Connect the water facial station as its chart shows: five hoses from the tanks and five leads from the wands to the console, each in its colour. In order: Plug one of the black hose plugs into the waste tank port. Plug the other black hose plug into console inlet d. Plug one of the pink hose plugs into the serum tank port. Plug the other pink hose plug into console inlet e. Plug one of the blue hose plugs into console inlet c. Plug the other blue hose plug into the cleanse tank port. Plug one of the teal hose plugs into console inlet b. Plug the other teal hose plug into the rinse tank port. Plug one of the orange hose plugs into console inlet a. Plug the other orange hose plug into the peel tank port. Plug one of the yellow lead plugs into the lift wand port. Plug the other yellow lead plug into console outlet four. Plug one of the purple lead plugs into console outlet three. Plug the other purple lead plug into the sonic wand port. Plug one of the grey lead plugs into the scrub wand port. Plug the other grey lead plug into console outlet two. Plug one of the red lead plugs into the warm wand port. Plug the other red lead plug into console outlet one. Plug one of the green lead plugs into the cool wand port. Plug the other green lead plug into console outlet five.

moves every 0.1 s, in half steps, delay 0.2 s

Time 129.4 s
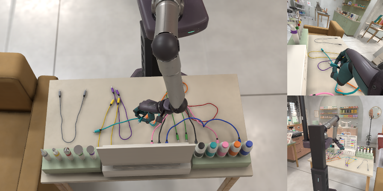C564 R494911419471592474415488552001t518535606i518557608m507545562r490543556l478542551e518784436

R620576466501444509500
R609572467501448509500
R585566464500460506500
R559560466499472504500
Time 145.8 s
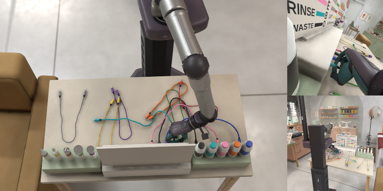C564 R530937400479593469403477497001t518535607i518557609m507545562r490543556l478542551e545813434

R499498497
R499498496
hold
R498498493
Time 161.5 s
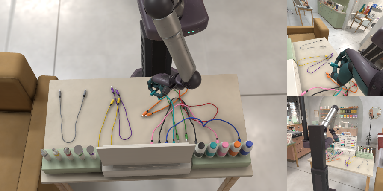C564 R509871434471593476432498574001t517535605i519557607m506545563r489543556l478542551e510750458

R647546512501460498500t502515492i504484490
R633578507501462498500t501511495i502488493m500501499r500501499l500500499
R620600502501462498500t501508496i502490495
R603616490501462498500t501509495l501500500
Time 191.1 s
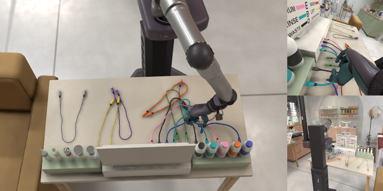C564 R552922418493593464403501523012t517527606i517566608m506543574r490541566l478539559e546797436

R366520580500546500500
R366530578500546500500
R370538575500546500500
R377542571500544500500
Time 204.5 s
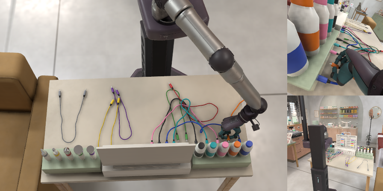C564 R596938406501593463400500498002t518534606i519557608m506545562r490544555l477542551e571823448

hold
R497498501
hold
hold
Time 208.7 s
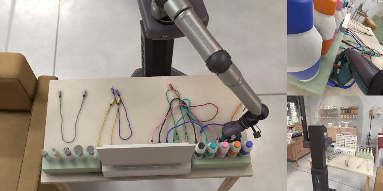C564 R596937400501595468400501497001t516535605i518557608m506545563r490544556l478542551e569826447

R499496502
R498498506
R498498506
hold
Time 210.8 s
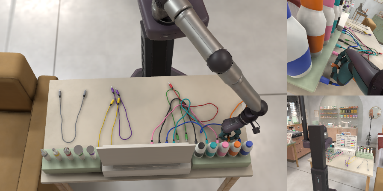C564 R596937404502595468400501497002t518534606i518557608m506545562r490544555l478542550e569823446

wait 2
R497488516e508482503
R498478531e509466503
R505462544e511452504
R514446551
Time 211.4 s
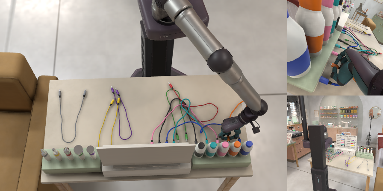C564 R595936405502595468400501497002t518534606i518557608m506545562r490544555l478542550e570822447

R527422561497500501500
R541400570496500501500
R550382579t499509495i502490494m500500501l501499501
R553374583496498501500t500512493i503488492r500500501
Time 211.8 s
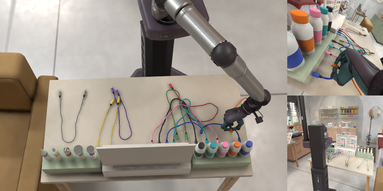C564 R599927414502594467400501497002t518534606i518557608m506545562r490544555l478542550e572812447

R553370583496500501500t500514492i503486491
R552368580496500501500t501516490i504484489
R550364575t501517489i504482487
R547360570498500499500t501519488i504481486
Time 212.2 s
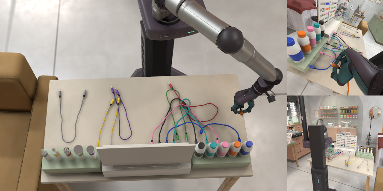C564 R608905428502593464400501496002t517535606i518557608m506545563r490544556l478541551e575796452

R541354563
R538350560
R535348557499500502500t502519488
R533348552
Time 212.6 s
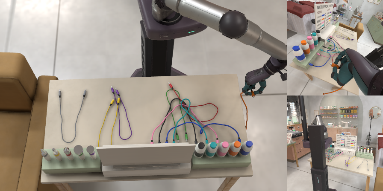C564 R617881440503593463400501496001t517535606i519557608m506545563r490544556l478541551e576780458

R530346547
R528346540
R525348537e486438550
R520354533e489438560
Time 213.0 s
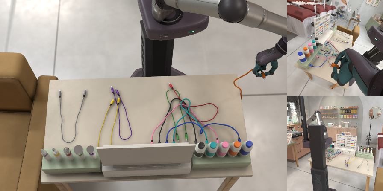C564 R623855448502593463400501496001t517535606i519557608m506545563r490544556l478541551e573767465

R515364529e490442558
R511374523e491446561
R505380517t502517490i503482488r500500499e488456551
R499384515t502516490i503483488e486460550
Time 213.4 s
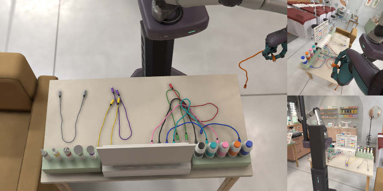C564 R626830453502593463400500496001t517535606i519557608m506545563r490544556l478541551e571756475

R481388512t501512493i502487491m500500499l500501499e474454548
R460398511t500507496i501490494e460446552
R433422510e440440544
R411450507e423442536
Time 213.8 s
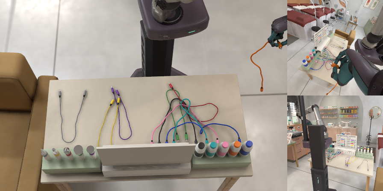C564 R626810456502593463400500496001t517535606i519557608m506545562r490543556l478542550e568748483

R399474504
R394490501
R394498501500500500500t501510494i503488492m500500501l500500501
R391502502t501512493i503487491
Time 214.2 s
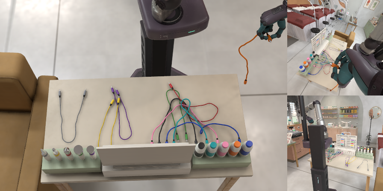C564 R611802456502593462400501496002t516535606i518557608m506545562r490543555l478542550e555737490

R391506502t502514492i504485490
R393514498t502516490i504483488
R398530496t502518489i504481487
R407550493t502519488i504481486
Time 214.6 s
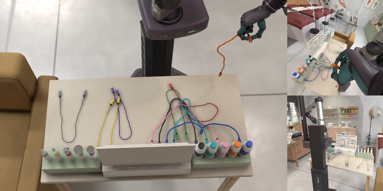C564 R593803456503593462400501496002t516535606i518557608m506545563r490543555l478542551e540730498

R419572490
R432590489
R446604485
R457612485
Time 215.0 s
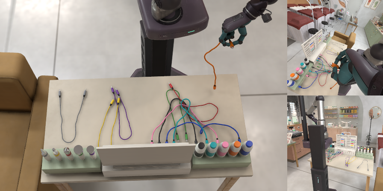C564 R578812454502593462400501496001t516535606i519557608m506545563r490543555l478542551e532727505

R464618483
R466618484
R466618482
R464616481500500500500
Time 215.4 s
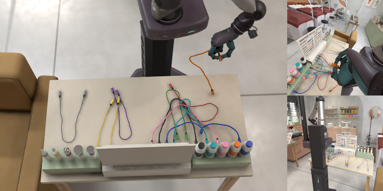C564 R571832451502593462400500496001t516535606i519557608m506545563r490543555l478542551e535728499

R464614475499500502500
R464614470
R463618466501500504500
R458622462500502506500
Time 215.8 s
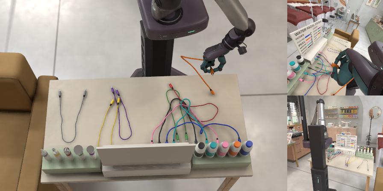C564 R566852447501593462400500496001t516535606i519557608m506545563r490543555l478542551e543734487

R455630454500502506500
R451634447499500508500
R448636437499500508500
R448636431500500511500
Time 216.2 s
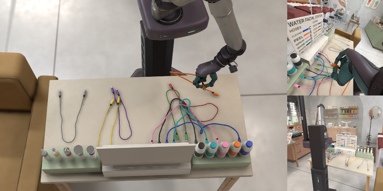C564 R559874440497593462400496497001t516535606i519557608m506545563r490543555l478542551e553746472

R449636429500502513500e546630425
R450634427500502513500
R450634427498502512500
R448632424498500512500
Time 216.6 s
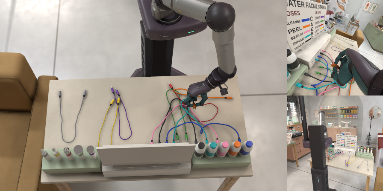C564 R550898428491592463401489498001t516535606i519557608m506545563r490543555l478542551e562767456

R450628425498500512500
R455622429500500511500
R467604437499500508500
R476584447
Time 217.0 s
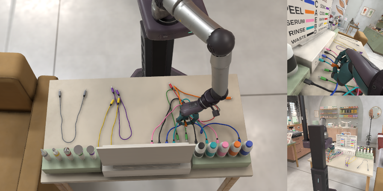C564 R542921414483591462402481498001t516535606i519557608m506545563r490543555l478542551e566791446

R488560457499500502500
R492544468
R497526480
Rt502515491i503484489m500500499l501500500
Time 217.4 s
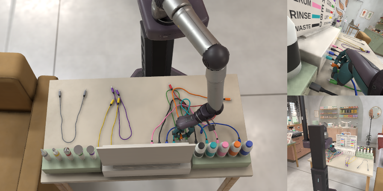C564 R538936405480591463402478499001t516535606i519557608m506545563r490543555l478542551e564809442

Rt501510494i502488492r499500499l500500499
Rt501507496i502490494
hold
Rl501500500
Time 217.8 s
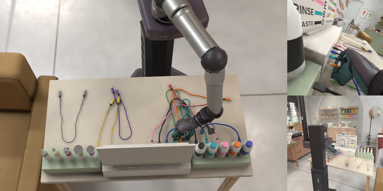C564 R538938404480591463402478499001t516535606i518557608m506545562r490543555l478542550e563813442

hold
hold
R499498496500502500500
R498496489504506499500
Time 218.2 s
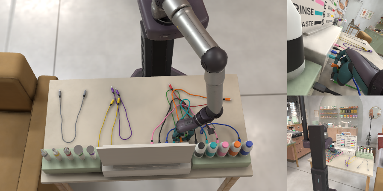C564 R538938404481591463402478499002t517535606i520557608m506545562r489543555l478542550e563813442

R499496485i500491494m500500501r500500501
R496496486
R498498487t502510495i501490494l500499501
R498498489500500500500t502512493i502488492
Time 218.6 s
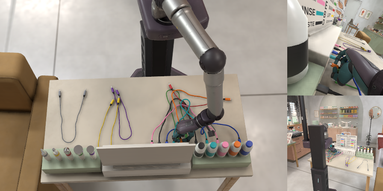C564 R538938402480591465402478501002t516535606i519557608m506545562r489543555l478542550e561813441

R498498489t502514492i502486491
R499496491t501513493i501487492
Rt502514492i502486491
Rt503516490i503484489
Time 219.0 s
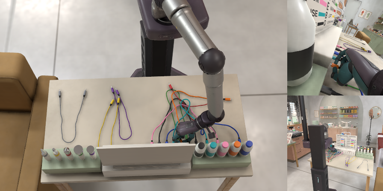C564 R538937400479591465402478501002t516535606i519557608m506545563r490543556l477541551e560814440

Rt504518489i504482487
Rt504519488i504481486
hold
Ri504481486
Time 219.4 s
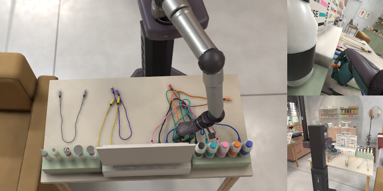C564 R538937400479591465402478501002t516535606i519557608m506545563r490543556l477541551e560814440

R498496495
R498496493
R498496489
R498496487
R499496485
R500494483
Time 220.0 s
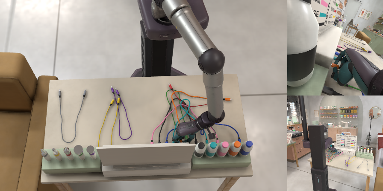C564 R538937399479592465402478501001t515535606i518557608m506545563r490543556l477541551e560814440

R501494479
R501494479
R500496481
hold
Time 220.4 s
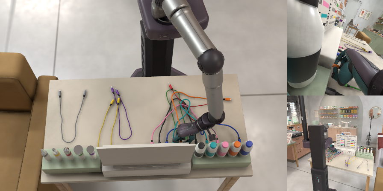C564 R538937398479592466402478501001t515535605i518557608m506545563r490543556l477541551e559814440

hold
R500496489
R498496495
R497496501
R496498505e511494506
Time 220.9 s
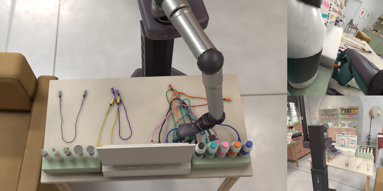C564 R538937398479592466402478501001t514535605i518558608m506545563r490543556l477541551e559814440

R496498505e509498503
hold
hold
R497496503t504516490i504483488
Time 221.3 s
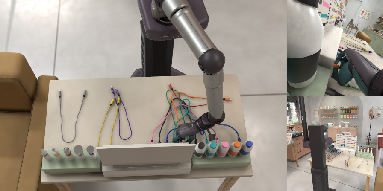C564 R538937398480591465402478501001t515535606i519557608m506545563r490543556l477541551e560814440

Ri504484489
Rt504515491i504484489
Rt502507496i502492496
Rt500499500i500501500
Rt500497500i500503500
Rt499495501i499505500
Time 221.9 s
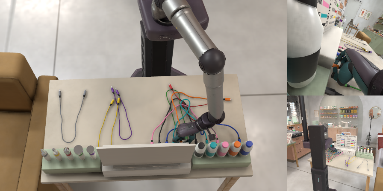C564 R538937398479591465402478501002t516535606i518557608m506545563r490543556l477541551e560813440

Rt500492500i499509499m500499504r500499502l500500501
Ri499507499m500499506r500498506l500500503
Rt501498500i499503500m500500506r500499504l501499503
Rm500500506r501497504l501498505
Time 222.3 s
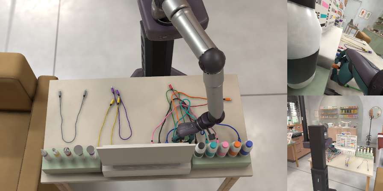C564 R538937398479591465402478501010t516529607i518563608m506545564r490543556l477541551e560813440

R501486504t501502500m500499505r501498504l501499503
R506470508m500499504
R506452525500498494500r500500502l501500502
R503442550500496487500r500500502l500500502
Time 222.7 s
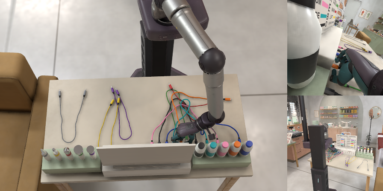C564 R538936398479591465402478501013t517527607i517566608m506544572r490539563l478540556e560813441

R517442572500480483500
R541448587502460484500r499501501l500500501
R565460591502444488500l501499501
R578468591501434490500
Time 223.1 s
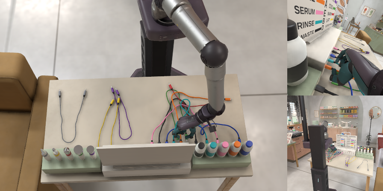C564 R540928405486592464401484497012t517528606i517566608m506543574r491539565l478540558e562800442

R584478587501432492500
R583486584503430492500
R583498583502430494500
R584506581502430494500
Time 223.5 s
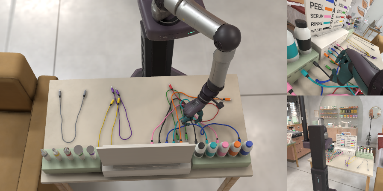C564 R554922420506593463408490462012t517528606i517566608m506543574r490540566l479539559e573790453

R584516581504430495500
R584524581505430493500
R584532581505430493500
R586536581505430493500
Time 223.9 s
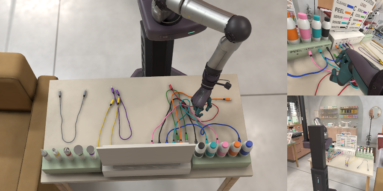C564 R569922434522593471431494428012t517528606i517566608m506543574r490540566l479539559e583791461

R583538578506434496500
R578540574505438498500
R561534560503448497500
R543526545503460497500
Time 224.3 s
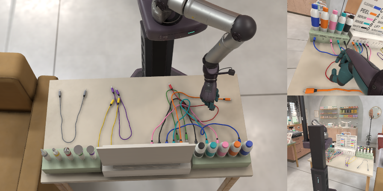C564 R584928448534593486466498406012t517528606i517566608m506543574r490540566l479539559e590798467

R525516526503476499500
hold
R502502505
hold
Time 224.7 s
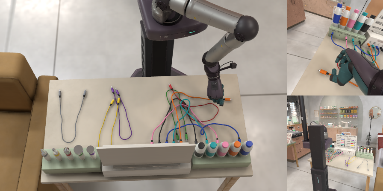C564 R593934457537593497491500400012t517528606i517566608m506543574r490540566l479539559e593804471

hold
R497498501
R499500502
R509506505501500504500
R519516511500498513500
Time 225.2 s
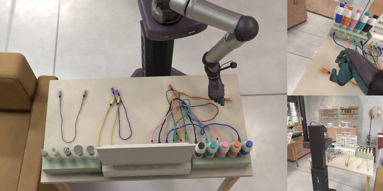C564 R594934458537593498493500400012t517528606i517566608m506543574r490540566l479539559e594804471

R530528517502498520500e529504549
R535538521502498524500e533510556
R529544519502498520500
R519542513
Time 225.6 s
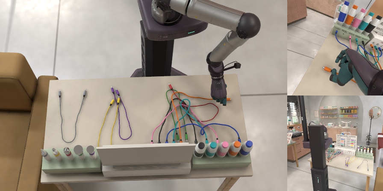C564 R597938459530595498494500400012t517528606i517566608m506543574r490540566l479539559e596804475

R506534506
R499524504
hold
R499504502
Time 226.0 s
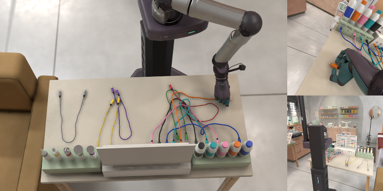C564 R601945461523597499494500400012t517528606i517566608m506543574r490540566l479539559e599809480

hold
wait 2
Rt501505500i501494500
hold
Rt500504500i501494500
